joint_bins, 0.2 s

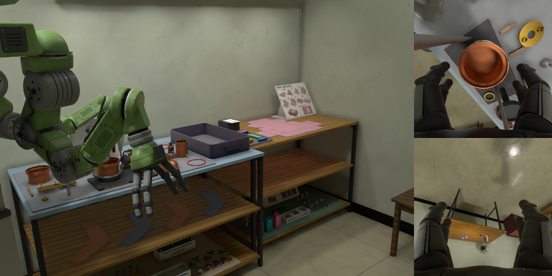R joints 87 -39 87 87 116 153 24, 105 -569 1068, 3 -34 -94, 100 8 0, 126, tips 18 -74 147, 18 74 147, -18 74 147, -18 -74 147. L joints 4 19 42 46 128 136 -19, 600 239 924, -1 1 -100, 80 61 0, 122, tips 19 69 147, 18 -69 147, -18 -69 146, -18 69 147. Torso joints 747. Base. Camera -520 -1148 1454, 79 56 -26, 57 -82 -4

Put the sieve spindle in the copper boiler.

128 128 128 128 128 128 128 255 128 128 128 128 128 128 128 128 128 128 128 128 128 126 141 125 118 142 118 214 128 119 128 128 136 128 128 137 128 128 120 128 128 128 128 128
